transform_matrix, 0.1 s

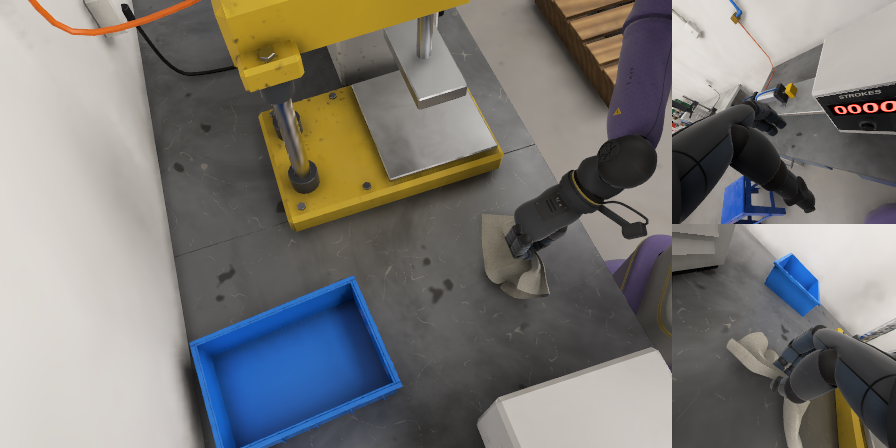R 199 -398 59, 0 0 -100, 67 -74 0, 3, tips 16 30 106, 26 48 107, 7 48 107. L 348 -41 250, 0 0 -100, -100 0 0, 83, tips 17 11 104, 26 -92 107, 7 -92 107. Camera 618 -421 868, -35 -30 -89, -48 87 -11
right matrix: 0.741 0.671 0.001 0.199 0.671 -0.741 -0.004 -0.398 -0.002 0.004 -1.000 0.059; gripper: 0.003; thumb: 0.016 0.030 0.106; index: 0.026 0.048 0.107; middle: 0.007 0.048 0.107
left matrix: 0.001 -1.000 -0.002 0.348 -1.000 -0.001 0.003 -0.041 -0.003 0.002 -1.000 0.250; gripper: 0.083; thumb: 0.017 0.011 0.104; index: 0.026 -0.092 0.107; middle: 0.007 -0.092 0.107

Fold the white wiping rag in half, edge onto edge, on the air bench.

right matrix: 0.741 0.671 0.001 0.199 0.671 -0.741 -0.004 -0.398 -0.002 0.003 -1.000 0.059; gripper: 0.000; thumb: 0.017 0.032 0.105; index: 0.026 0.046 0.107; middle: 0.007 0.048 0.106
left matrix: 0.001 -1.000 -0.001 0.348 -1.000 -0.001 0.002 -0.041 -0.002 0.001 -1.000 0.250
